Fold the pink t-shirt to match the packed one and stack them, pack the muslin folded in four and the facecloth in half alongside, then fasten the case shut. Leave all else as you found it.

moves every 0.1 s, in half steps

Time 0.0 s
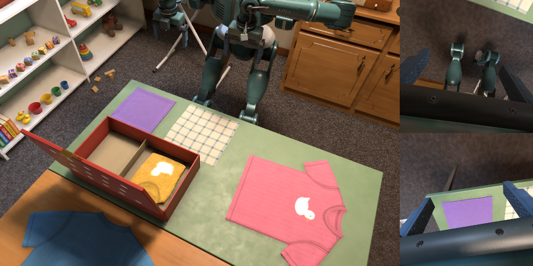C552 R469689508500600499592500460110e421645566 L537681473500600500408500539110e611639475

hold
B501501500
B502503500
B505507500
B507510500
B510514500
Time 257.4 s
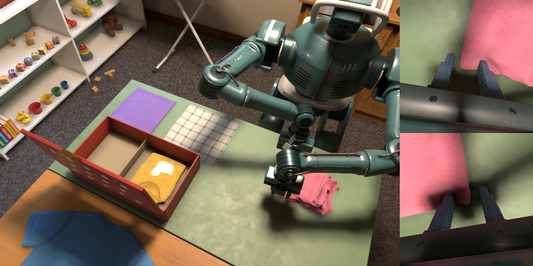C552 R577736390496596473409507540037e509661422 L565735364511599506591492460036e634679364

R504502498500500500494 L505504497502500501494
R504504498500500500494 L505504497
R504504498 L504504498500500500494
R504502498502500501494 L505504497500500500500
R507502498 L504504498502500501494
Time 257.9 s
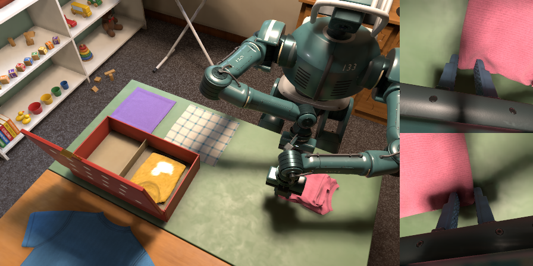C552 R578735390496596473409507540024e510661421 L567735363511599506591493460022e635679364

R505504497502500501494 L507504498
R505504497 L507504498500500500494
R504504498500500500494
R506504499 L505504497500500500494
R506504499501500498495 L507506498
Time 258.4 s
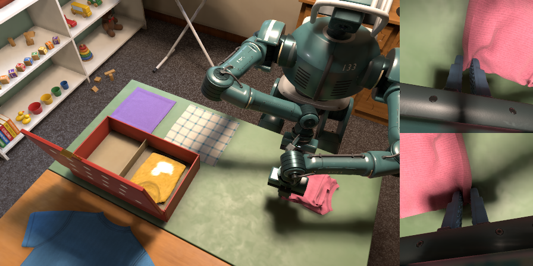C552 R579735389496596473409507540011e511661420 L568735363511599506591493460012e637679363

R505504497 L505506497500500500496
R504504498502500501497 L505506497
L504506498500500500497
R501504498500500500497
hold
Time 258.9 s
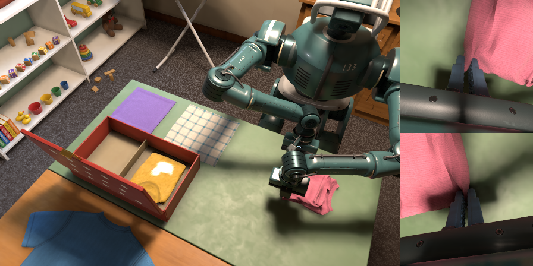C552 R580735389496596473409507540006e512661419 L569735363510599506591493460009e638679363

hold
L501506498500500500497
L501506498500500500504
R500504500503500500504 L501506498500500500504
hold
R500504500500500500500
hold
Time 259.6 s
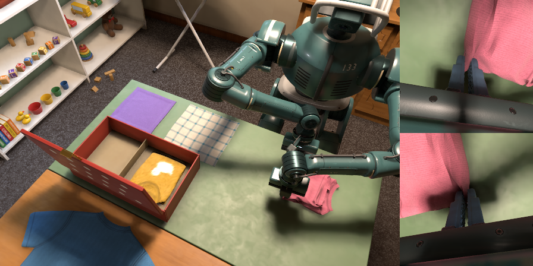C552 R580735389496596473409507540006e512662419 L569735363510599506591493460008e638679363

hold
R501500498 L501502498
R501494498502500501500 L501496498
R501492498 L501492498502500501500
R501490498502500501500 L501490498
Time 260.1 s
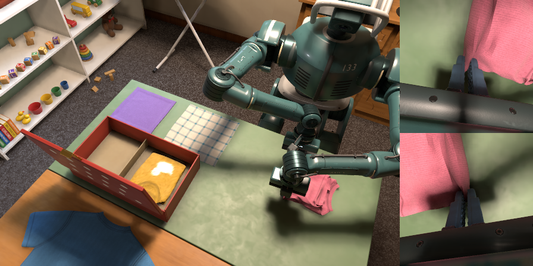C552 R580734389495596474409506540006e512661419 L569734363510599507591494460007e638679363

R503486500e506484499 L501488498502500501500
R503486500502500501500 L500486500
R503486500 L500484500502500501500
R501484498500500503500 L500484500
R503482500 L503482500502500501500
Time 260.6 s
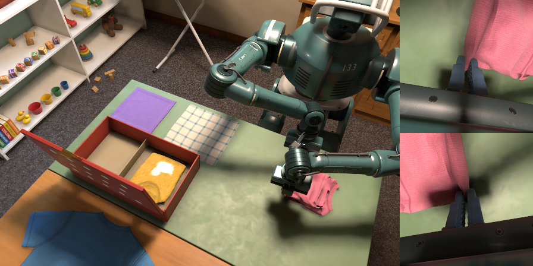C552 R581730388493596474409504540006e514658419 L569730363509599508591495460007e639677362

R503480500502500501500 L503480500
R503478500502500501500 L501478498502500504500
R503476500500500503500 L501476498
R503474500500500503500 L504472498
R503470500502500504500 L504470498502500501500
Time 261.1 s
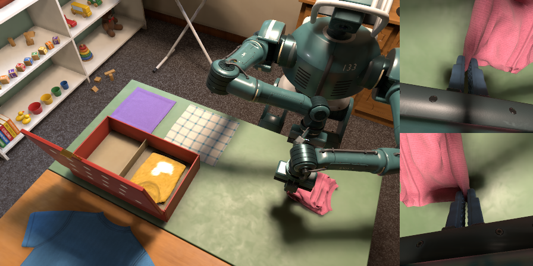C552 R582723388492597475409502540006e515654419 L570723362507599509592498460007e640675362

R501468498 L504468498503500503500
R504466498503500503500 L504466498503500503500
R503462500503498503500 L504460498503498503500
R504458498503494503500 L505458497503494503500
R504450498503492503500 L509450495503492503500e510472498
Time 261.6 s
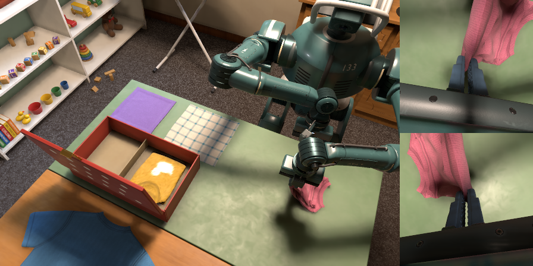C552 R582713388490597477407499538006e516649420 L571713362504599512593501462007e642671361

R506446499503490503500 L512446494503490503500
R504444498503490503500 L516442493503490503500e517466498
R505442497503490503500 L516442493503488503500e520456501
R504440498503490503500 L516440493503488503500e519454502
R503440500503490503500 L516440493503488503500
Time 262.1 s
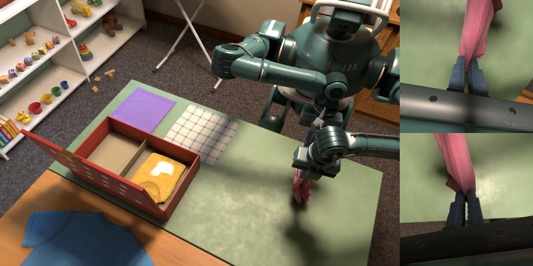C552 R584697387490597479404496529006e518642422 L575697360500599515596504472007e647661361

R501446498503486503500 L513446493503484503500
R498454499502482504500 L511454496503480503500e516470503
R493460499501476506500 L508458496502476504500e523458506
R487462500501472506500 L507462498501470506500
R478464498501470506500 L507464498499466507500
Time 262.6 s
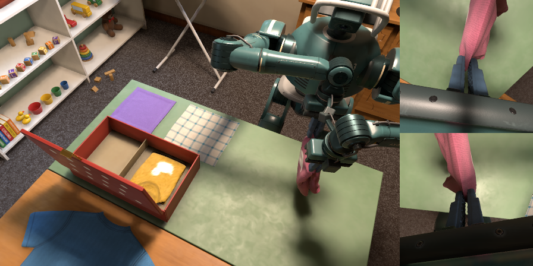C552 R582685387490597478401492509006e517638424 L578685359492598516599509495007e652652362

R473464496499468507500 L507466498499466507500
R468468498499468507500 L504468498501466506500
R467472497501470506500 L504470498499466504500
R465476495501470506500 L504474498499468504500
R465478495498470506500 L504476498499468507500
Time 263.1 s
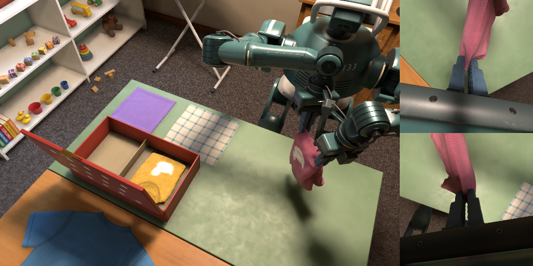C552 R573677386491596475403486480006e511638429 L579677358483598511596514525007e658649362

R467480494498470506500 L503480500499468507500e522484505
R471482492498470506500 L500484500498468506500
R472486490498472506500 L498486499498468506500
R472488487495472506500e481502518 L498488499496468505500
R473488486495472506500 L496488499495470506500
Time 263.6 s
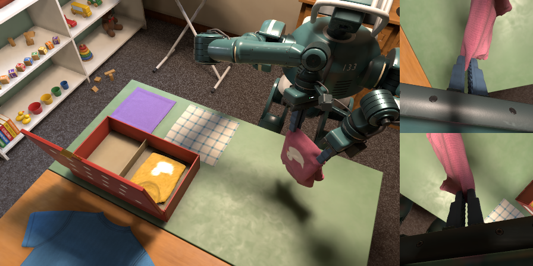C552 R565673383493595469413479455006e505639434 L579672358475597502583521552007e663645364

R473488486496474505500 L496488499495472506500
R473490486496476505500 L494490498496474505500
R474490484496476505500 L493490499496474502500
R477492484496478505500 L492490501495476503500
R477494484497480503500 L493492499496478505500
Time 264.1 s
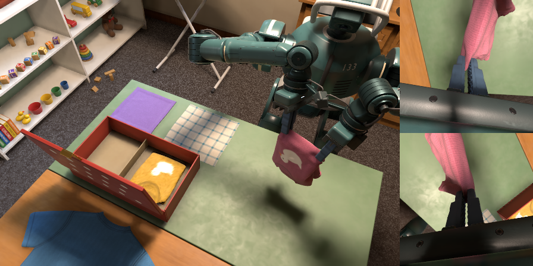C552 R558670379496594465426474438006e501642437 L577670358471595491567527569007e664642365

R478494485497480503500 L494496498497478503504
R478494485496482502500 L493496499497480503500
R481496485496484502500 L492496501497482503500
R483496486497486503500 L493496499497484503500
R483498486497486503500 L493496499497484503500
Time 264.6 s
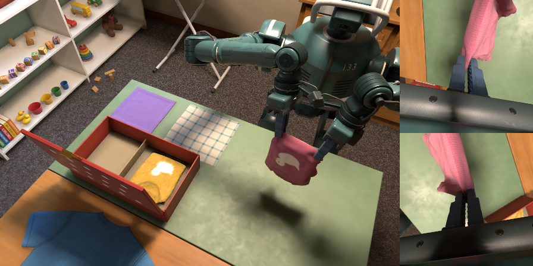C552 R553669375500593462437470428006e498645439 L575669358471594484553530579007e663640366

R484498487497486503500 L494496501497486503500
R486498489497488503500 L494498501497488503500
R488498490499490502500 L494498501497488503500
R488498490499490502500 L494498501499488502500
R488498490499490502500 L494500501499490502500
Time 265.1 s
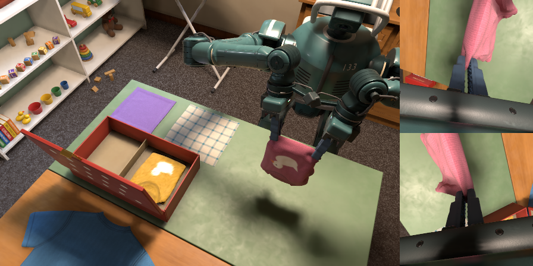C552 R549669372502592461446468422006e496646440 L574668358471593479543533584006e661639366

R489500491499490502500 L496500499499490502500
R489500491499492502500 L496500499499490502500
hold
R498500499499498502500
R500500500
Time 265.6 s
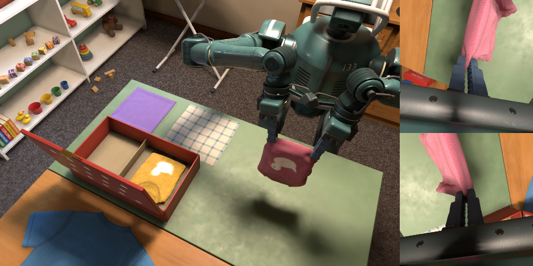C552 R547669371503592460450466420006e496647440 L573668358471593477538534586006e661638367

hold
hold
hold
hold
hold
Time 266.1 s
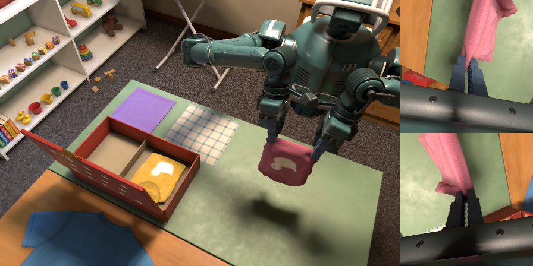C552 R547669371503592460450466420006e495647441 L573668358471593477539534586006e661638367

L500500500500498500500
hold
hold
hold
hold
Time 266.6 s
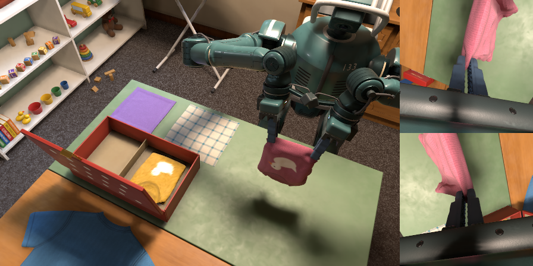C552 R547669371503592460450466420006e495647441 L573668358471593476538534586006e660638367

hold
hold
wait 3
B500498500
B500495500
B500491500
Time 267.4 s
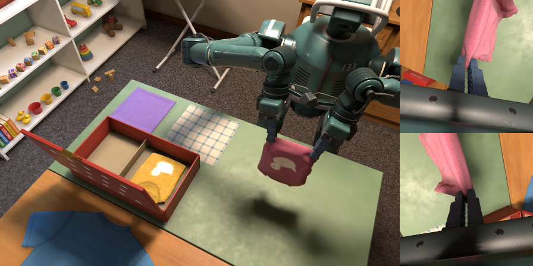C552 R547669371502592460450466420006e495647441 L572668358471593476538534586006e660638367

B500488500
B500485500
B500482500
B500478500
B500475501
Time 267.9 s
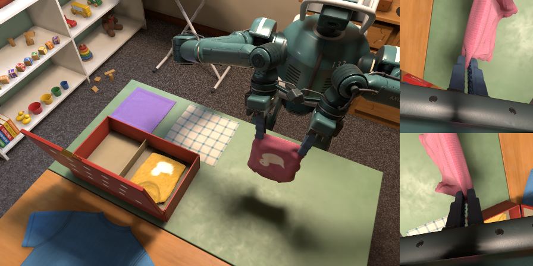C552 R539669375502592460450466420006e487647444 L564668362471593476538534586006e652638370

B500473501
B500471500
B500469500
B500467500
B499465501
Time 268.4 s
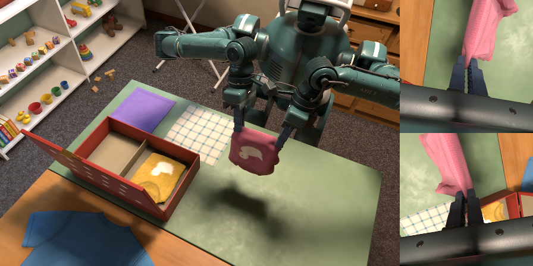C552 R524669381503592460450466420006e472647450 L550668368471593476538534586006e637638377

B499463501
B500462501
B500461500
B500461500
B500461500
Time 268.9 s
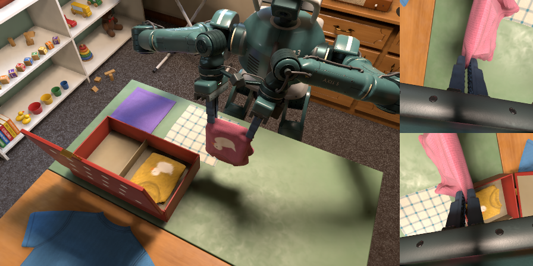C552 R505669389503592460451466420006e453647459 L531668376472593476538534586006e619638385

B500460501
B500461501
B500462500
B500462500
B499464500
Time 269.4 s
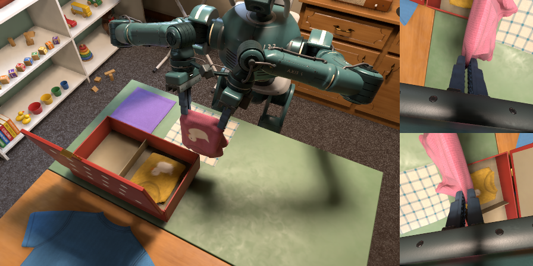C552 R486669397503592460451466420006e434647467 L512668384472593476537534586006e599638394

B499465501
B500467501
L501500498 B500469500
B500472500
B500474500
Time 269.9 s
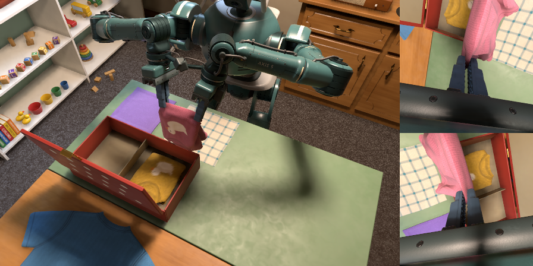C552 R470669404503592460451466420006e418647474 L496668391472593476537534586006e583638401

B500477500
B500479500
B500482501
B500486501
B500489500
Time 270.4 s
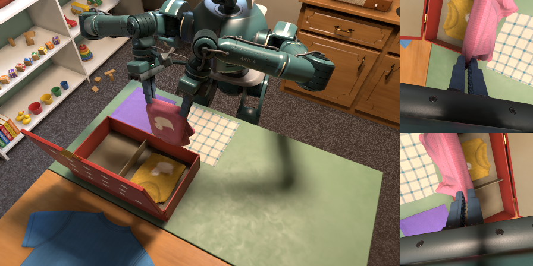C552 R461669408503592460451466420006e408647477 L486668395472593476537534587006e574638405

B500492500
hold
hold
hold
hold
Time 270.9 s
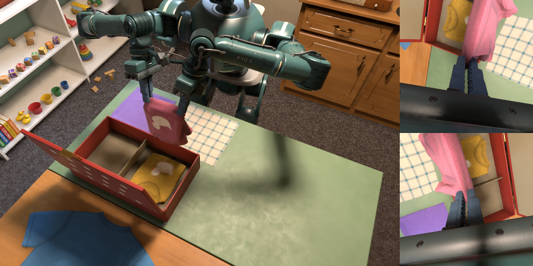C552 R459669409503592460451466420006e407647478 L485668396472593476537534587006e572638406

hold
hold
hold
hold
hold
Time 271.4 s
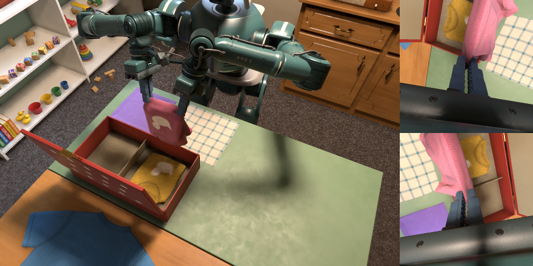C552 R459669409503592460451466420006e407647478 L485668396472593476537534587006e572638406

hold
hold
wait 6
R497500495499500502500 L497500495499500502500
R496500489496500502500 L496500489496500502500
R494500485496502502500 L494500485496498502500
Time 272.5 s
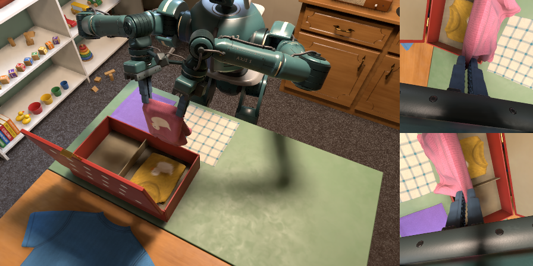C552 R458669407502591458451465420006e407647478 L484668395471592475537535586006e572638406

R493500484496502502500 L493500484495498503500
R491502483493502502500 L491502483493500502500
R491502480492502504500 L492502481493500502500
R489502478492502504500 L490502477492498504500
R488502473491502505500 L488502473491498505500
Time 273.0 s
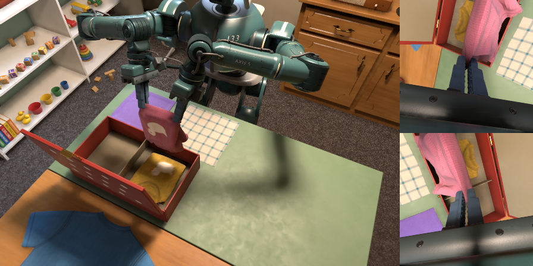C552 R456669402499588453451458424006e407648477 L482669389469590468535542584006e571639405

R485504470491502505500 L485504470489498507500
R485506468488504506500 L485504468489498507500
R485506465487504507500 L485506465487498507500
R483506463487504507500 L483508463487498507500
R482508462485504506500 L482510462485498509500
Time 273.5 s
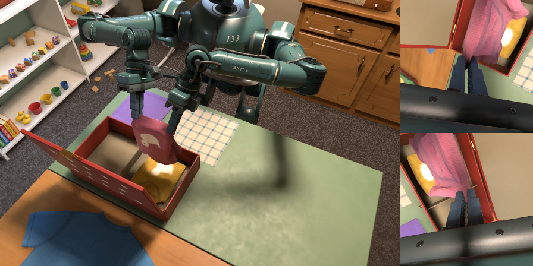C552 R451670393492582444451447431006e407650476 L477670380464583458531553579006e570641404

R482510462484504507500 L482510462485498509500e498504499
R482512462484504507500 L483512461484498507500
R483512463485504509500 L483512461484498507500
R483516463487504507500 L483516463485498509500
R483520466487504507500 L483520466487498507500
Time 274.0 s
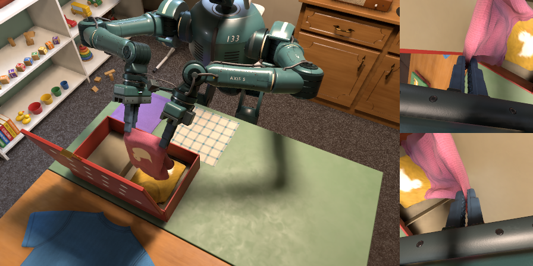C552 R447674383484573434453435440005e407653474 L473674370459574447525565571006e569644403

R484524469487504507500 L485524468487498507500
R485524470488502506500 L485526470487498507500
R486528473488502506500 L486526473488498506500
R486526476488504506500 L486526476491498505500
R488526480489504504500 L488526480491498505500
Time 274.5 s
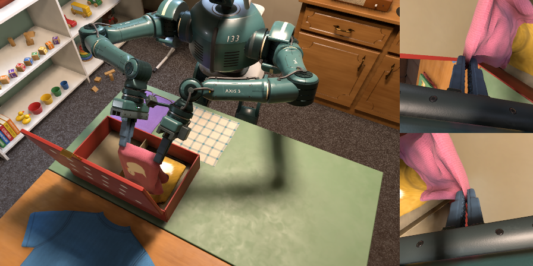C552 R443681375478564426455427449005e407658473 L469681362457566438520574565006e567649402

R492522481492502504500 L491524483491498505500
R493520484493502505500 L491522485492498504500
R493520487495502503500 L493518487492500504500
R493516489493502502500 L494516488495500503500
R495514491 L496514489495498503500e498504499
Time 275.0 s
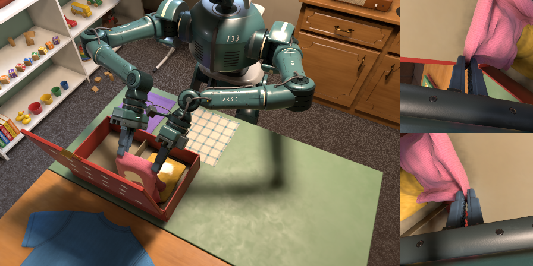C552 R441686371475559423456422455005e407661472 L467687358455560434517578560006e566653401

R495514491496500502500 L496512492
R495510493496500502500 L497510495496500502500
R497506497 L498508496
hold
hold
